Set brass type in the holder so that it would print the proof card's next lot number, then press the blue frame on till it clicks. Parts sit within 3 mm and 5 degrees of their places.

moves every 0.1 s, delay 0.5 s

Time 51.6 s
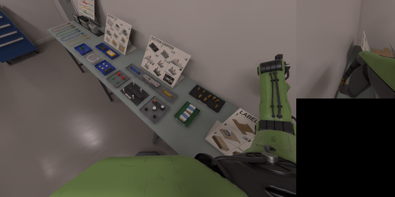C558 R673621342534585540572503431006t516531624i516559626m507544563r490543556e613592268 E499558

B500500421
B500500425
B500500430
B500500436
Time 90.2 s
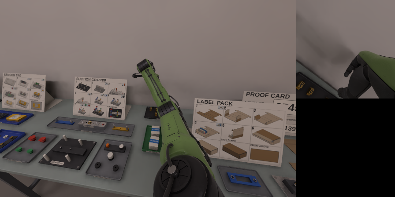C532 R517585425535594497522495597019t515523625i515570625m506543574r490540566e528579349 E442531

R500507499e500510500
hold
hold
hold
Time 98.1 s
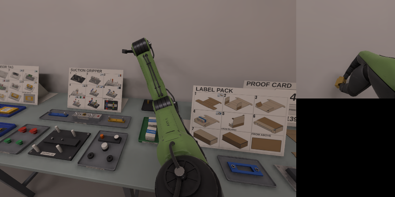C532 R492534433496576565510436576005t515534624i515562625m507545564r490542556e522572350 E442531

B432501487
B430501488
B428501487
B428501487
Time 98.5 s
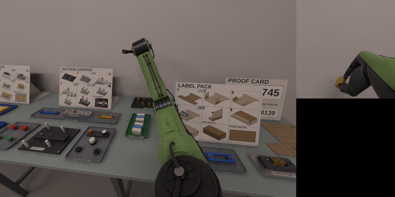C532 R492534433496576565510436576005t515534624i515562625m507545563r490543556e526572348 E442531

B429501486
B431501487
B434501488
B438501488
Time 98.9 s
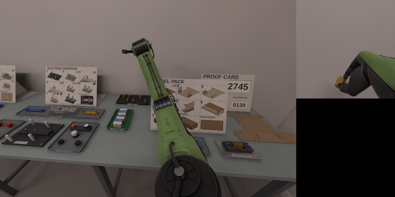C532 R492534433496576565510436576005t515534624i515562625m507545563r490543556e522572350 E442531

B443501489
B449500491
B456500493
B464500493
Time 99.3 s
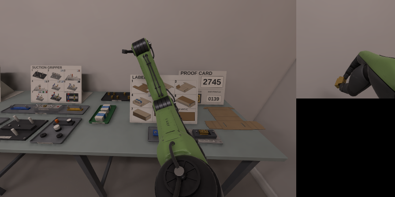C532 R492533433495576565510436576005t515534624i515562625m507545563r490543556e521572350 E442531

B471500493
B479500496
B488500497
B496500497
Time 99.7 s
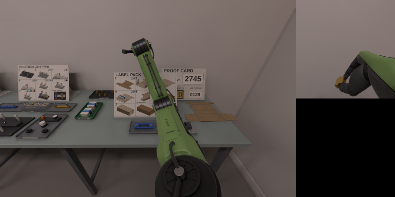C532 R492533433495576565510436576005t515534624i515562625m507545563r490543556e523572349 E442531

B500500488
B501500474
B501500459
R504499499 B500500447
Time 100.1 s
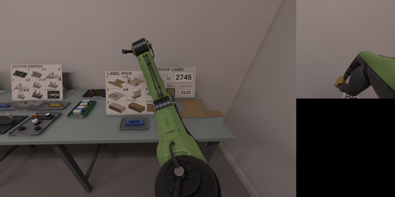C532 R492533433495576565510436576005t515534624i515562625m507545563r490543556e521572350 E442531

R502499500 B500500437
R501499500500500500500 B500500430
B500500426
B500500426
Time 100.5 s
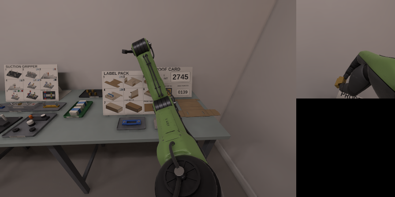C532 R492534433496576565510436576005t515534624i515562625m507545563r490543556e525572350 E442531

R501499499 B500500428
B500500434
B500500443
R499500499 B500500455
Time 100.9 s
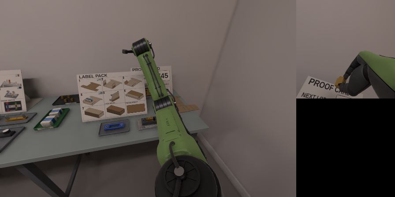C532 R493534433496576565510436576005t515534624i515562625m507545563r490543556e522572350 E442531

R498500499 B500500468
B500500482
R498500499
R498500499
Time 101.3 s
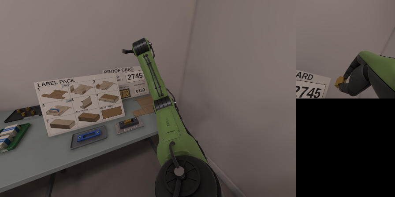C532 R493533433496576565511436576005t515534624i515562625m507545563r490543556e522572350 E442531

hold
hold
hold
hold
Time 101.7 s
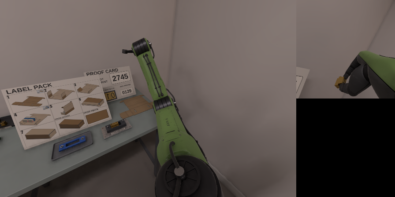C532 R492534433496576565510436576005t515534624i515562625m507545563r490543556e522572350 E442531

R499505499e500505500
R500513500e500513500
R500521500e501520500
R501524500e502523500
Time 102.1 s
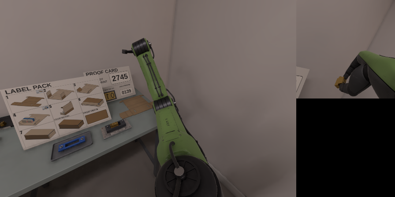C532 R492534433496576565510436576005t515534624i515562625m507545563r490543556e522572350 E442531

R500525499e502524500
R500521499e500522500
R500515499e497518501
Re497509501
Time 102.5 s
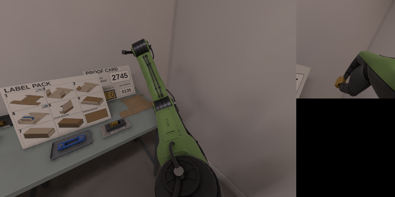C532 R492534433496576565510436576005t515534624i515562625m507545563r490543556e522572350 E442531

R500501499
hold
hold
Ri502485495
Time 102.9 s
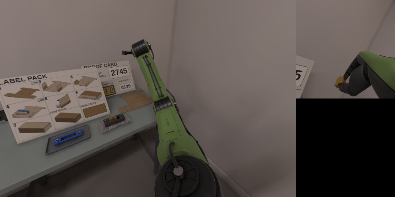C532 R492535433496576565510436576005t515534624i515562625m507545563r490543556e522572350 E442531

R499501501
R497504506503499498500
R494509512507497497500
R492515519511496495500
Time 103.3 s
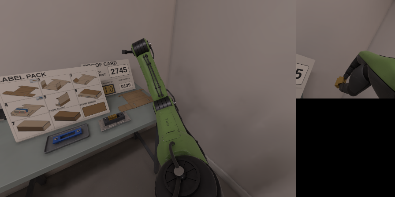C532 R492534432496576565510436576005t515534624i515562625m507545563r490543556e522573350 E442531

R491519522513494493500
R490520520514492492500
R491520516514491491500
R492520512513490490500
R493519510512489490500
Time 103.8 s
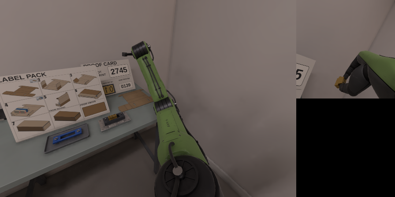C532 R491536435496573568507432573005t515533624i515562625m507545563r490543556e523574350 E442531

R493518507510489490500
R493517504509489489500
R494516501509488488500
R495516499509488488500
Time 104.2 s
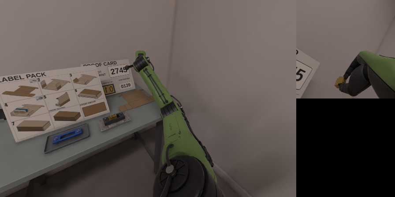C532 R487544444496559581491419558005t515533624i515562625m507545563r490543556e532580348 E442531

R496516497508488489500
R496515495507488488500
R496514494506488488500
R496512493506488487500
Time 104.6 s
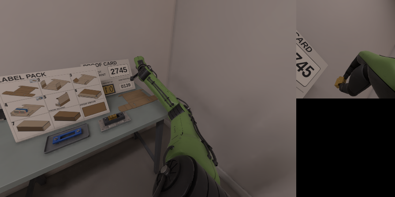C532 R484552448490545589467414540005t515533624i515562625m507545563r490543556e544581345 E442531

R496512491505487487500
R496512491505487487500
R496511490505488487500
R497511489505488487500
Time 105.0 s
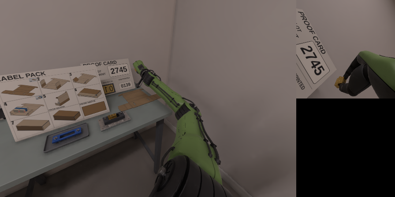C532 R482556447482538591449417524005t515533624i515562625m507545563r490543556e550578344 E442531

R497512488504487487500
R497510487504487487500
R497509486504488487500
R496509486504488487500
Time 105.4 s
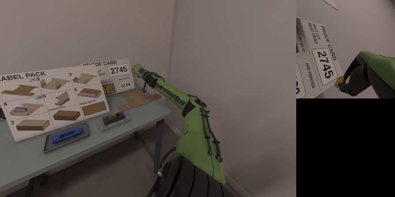C532 R480562444472534590432427506005t515533624i515562625m507545563r490543556e555573343 E442531

R496510485503487487500
R497508485503487487500
R497509484504487487500
R497508483504487488500
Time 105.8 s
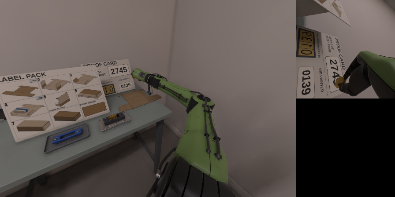C532 R478568438461534586418444485005t515533624i515562625m507545563r490543556e559564343 E442531

R497508483503486488500
R497507483503486487500
R497508483503487487500e493482501
R497506483502487488500t500514496
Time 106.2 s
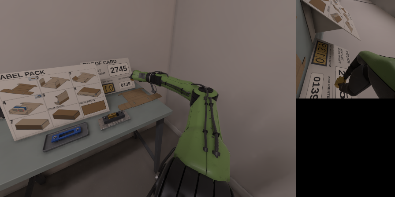C532 R476569433454537580414459469005t515533624i515562625m507545563r490543556e559556343 E442531

R497505481502486488500
R497507480502486488500
R497506482502486488500
R497506481502485489500
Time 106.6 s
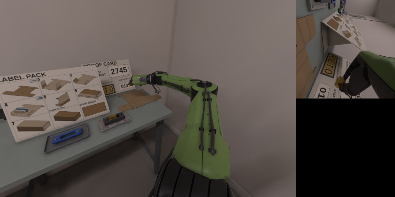C532 R475575425445542573416478450005t515533624i515562625m507545563r490543556e558550343 E442531

R497505481502485489500
R497504481502485489500
R496504480501485489500
R496504480501485489500
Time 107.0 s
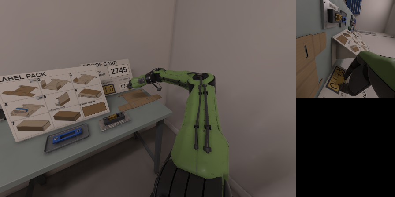C532 R473579416439550561427496431005t515533625i515562625m507545563r490543556e552541344 E442531

R496503480501485490500
R496503480500484490500
R496503480500484490500
R496503480500484490500
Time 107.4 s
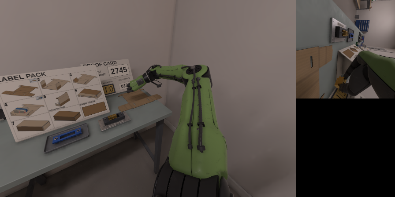C532 R471582408436559549445508417005t515533625i515562625m507545563r490543556e546534344 E442531

R495502480499484491500
R495502479499484491500
R495502479498484491500
R495502480498484491500
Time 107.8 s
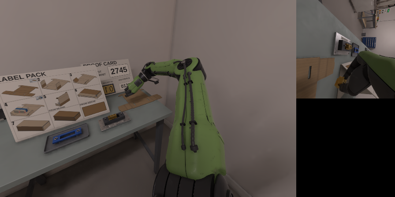C532 R470583400435567536464515408005t515533625i515562625m507545563r490543556e540530344 E442531

R494501479498484492500
R494501479497483492500
R494500479497483492500
R494500480496484493500
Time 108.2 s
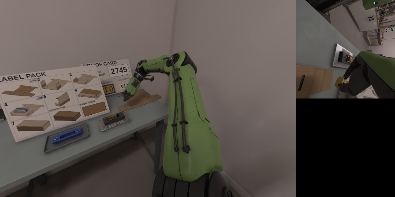C532 R468585390439577518493518402005t515533625i515562625m507545563r490543556e527525344 E442531

R494500481496486494500t502514496
R494500483496487494500
R494500485496488494500
R495500486496489495500
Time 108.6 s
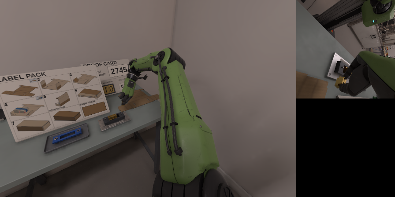C532 R466586382445584504515514402005t515533625i515562625m507545563r490543556e519523344 E442531

R495501487496491496500
R496503489497492497500
R497507493498495498500
R499510497499498499500
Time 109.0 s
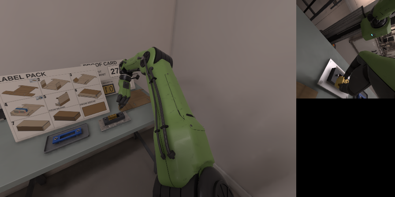C532 R463586372456589486540505408005t515533625i515562625m507545563r490543556e506523342 E442531

R500508498
hold
hold
R500499500
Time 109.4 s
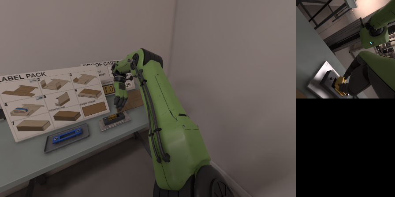C532 R462587367463590477551499414005t515533625i515562625m507545563r490543556e501523341 E442531

hold
hold
R499500500
R498501499501499499500
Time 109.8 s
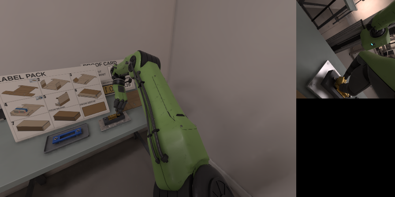C532 R462590366464590476552498415005t515533625i515562625m507545563r490543556e500524341 E442531

R496502499
R496502499501500498500
R498503499
R499505499
R500506499
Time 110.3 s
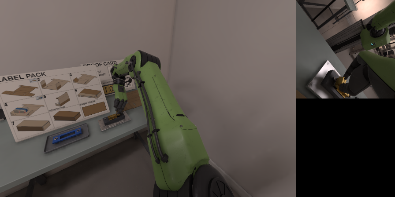C532 R462590366464590476552498415005t515533625i515562625m507545563r490543556e499525341 E442531

R500506500
R500505500
R500505500
R500504500
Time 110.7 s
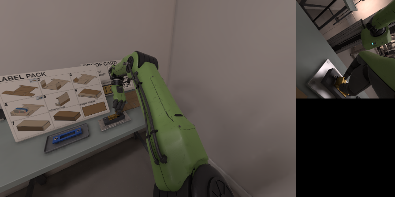C532 R460591366466591477552498415005t515533625i515562625m507545563r490543556e498525341 E442531

hold
R499501500500500500500
hold
hold
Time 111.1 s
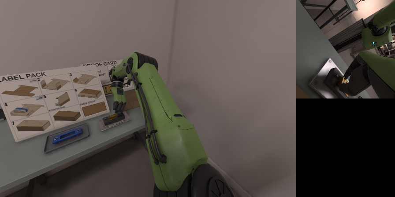C532 R461594366466591477552498415005t515533625i515562625m507545563r490543556e498526341 E442531

R500500500t501507498i501493498
R500499500t499500500i500499500
Rt500498500i500501500
Rt500497500i500502500
Rt500497500i500504500
R499499500t500492500i500508500m500500502r500499502
R499492500t501485500i500515500m500499507r500498506
R499484499t501485500m500498507r500497507
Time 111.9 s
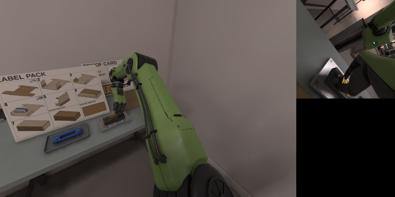C532 R461594366466591477553498415007t515532625i515563626m507545563r490543556e498526341 E442531

R498475495501503501500m499499507r500498506
R497470490502506502500m499500505r500500504
R497472487502508502500r500500503
R498479485502509501500
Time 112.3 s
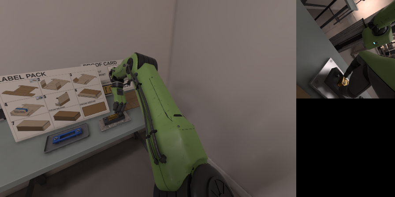C532 R460593366466591477553498415021t515523625i515573626m507544566r490542558e498525341 E442531

R498490488501508501500
R498498492501506501500
R499501496
hold
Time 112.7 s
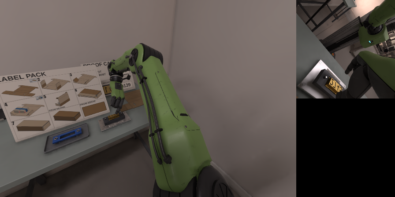C532 R459583363463591481548501412034t515513625i515580626m506543573r490540565e501519339 E442531

hold
hold
hold
hold
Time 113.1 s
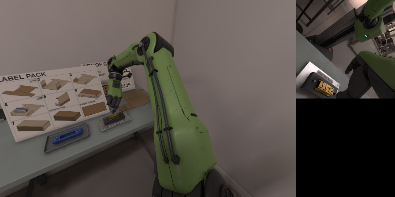C532 R458580359460591487538503408034t515513625i515580626m506543574r490540566e509512337 E442531

R501500500
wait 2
R500500500500500500500
hold
B503500509
B507500525
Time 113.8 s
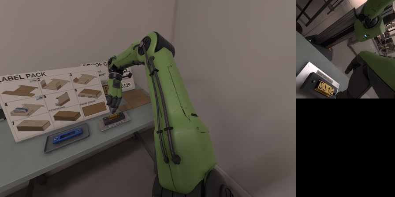C532 R458580359460591487538503408034t515513625i515580626m506543574r490540566e509512337 E442531

B512500544
R496501499 B516501558
B518501566
B518501567
B517501561
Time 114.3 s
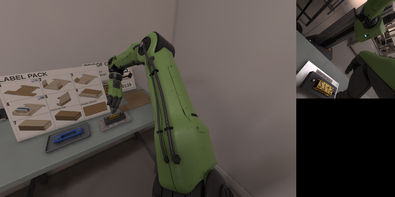C532 R458579359460591487538503408034t515513625i515580626m506543574r490540566e510513337 E442531

B515501552
B511500538
B506500520
R502499500
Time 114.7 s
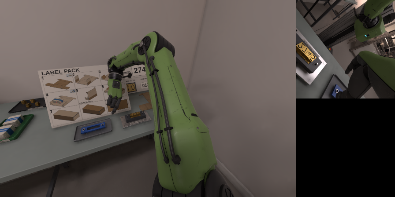C532 R458580359460591487538503408034t515513625i515580626m506543574r490540566e513512336 E442531

R503499500
hold
hold
R499501500
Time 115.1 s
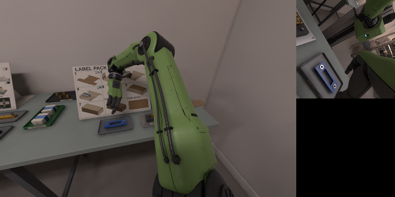C532 R458580359461591487538503408034t515513625i515580626m506543574r490540566e511512336 E442531

R501506499500503501500
R502513499499506502500
R504520498498508502500
R504524498497509502500
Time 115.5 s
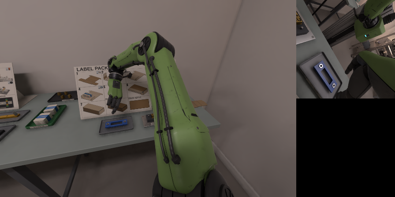C532 R458580359460591487538503408034t515513625i515580626m506543574r490540566e509512337 E442531

R503522498498508502500
R502515498498506502500
R501507498
R500502499
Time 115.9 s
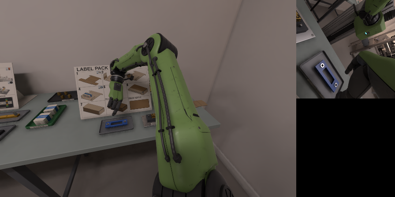C532 R459584359458590488533503406034t515513625i515580626m506543574r490540566e511513338 E442531

R499500500500500500500
hold
R500500500
R501500499499500503500
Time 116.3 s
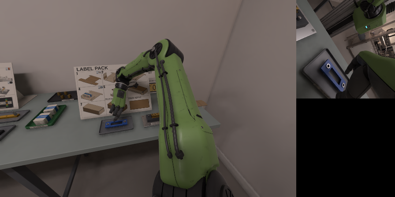C532 R460592358455588490522500403034t515513625i515580626m506543574r490540566e518517341 E442531

R503502497499500505500
R504503497498500507500
R504504497498500508500
R503505496498500508500
R503507495498500507500
R502510495498500505500
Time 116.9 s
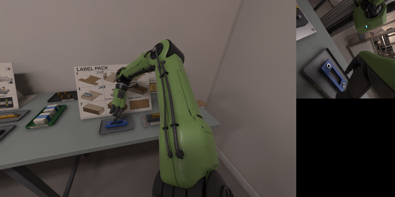C532 R460592358453588490522500403034t515513625i515580626m506543574r490540566e519518341 E442531

R502512495499499504500
R501513497
R501512498500500501500
R500507499
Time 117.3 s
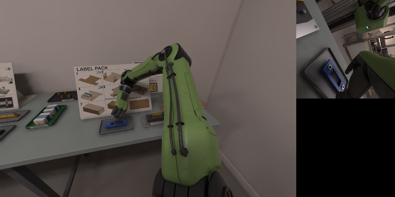C532 R461593356444582487522500403034t515513625i515580626m506543574r490540566e525520342 E442531

hold
hold
hold
hold
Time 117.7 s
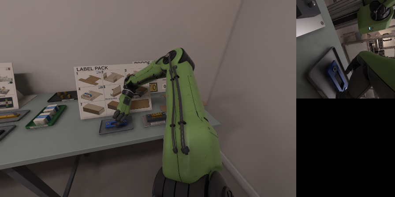C532 R462598355439578485523500403034t515513625i515580626m506543574r490540566e528524344 E442531

hold
R499499499
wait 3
R500502500t500505500i500495500
R501504500
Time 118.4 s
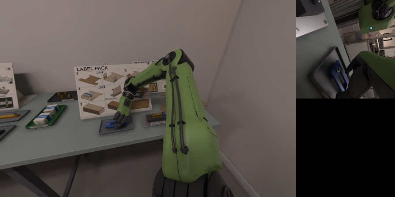C532 R462600354439578486523500403034t515513625i515580626m506543574r490540566e528524344 E442531

Rt500505500i500495500
Rt500505500i500494500
Rt500505500i500494500
Rt500505500i500494500
Rt500506499i500499499
